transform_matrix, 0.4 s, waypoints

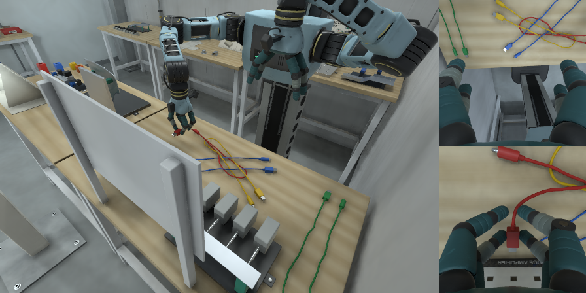R 503 -117 873, 0 0 -100, -6 100 0, 10, tips 19 -12 131, 19 14 131, -19 15 132, -19 -15 132. L 450 209 1134, 0 0 -100, 0 -100 0, 112, tips 19 66 131, 19 -66 131, -19 -66 131, -19 66 131. Base. Camera 940 444 1360, -59 -50 -64, -66 75 2
right matrix: -0.998 -0.058 0.003 0.503 -0.058 0.998 -0.003 -0.117 -0.003 -0.003 -1.000 0.873; gripper: 0.010; thumb: 0.019 -0.012 0.131; index: 0.019 0.014 0.131; middle: -0.019 0.015 0.132; ring: -0.019 -0.015 0.132
left matrix: 1.000 0.000 0.000 0.450 0.000 -1.000 -0.001 0.209 0.000 0.001 -1.000 1.134; gripper: 0.112; thumb: 0.019 0.066 0.131; index: 0.019 -0.066 0.131; middle: -0.019 -0.066 0.131; ring: -0.019 0.066 0.131
base: 0.000 0.000 0.000

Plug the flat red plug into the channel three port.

right matrix: -0.998 -0.058 -0.001 0.506 -0.058 0.998 -0.003 -0.117 0.001 -0.003 -1.000 0.871; gripper: 0.008; index: 0.019 0.011 0.130; middle: -0.019 0.005 0.128; ring: -0.019 -0.005 0.128
left matrix: 1.000 0.000 -0.004 0.454 0.000 -1.000 -0.001 0.209 -0.004 0.001 -1.000 1.132
base: 0.053 0.000 0.000
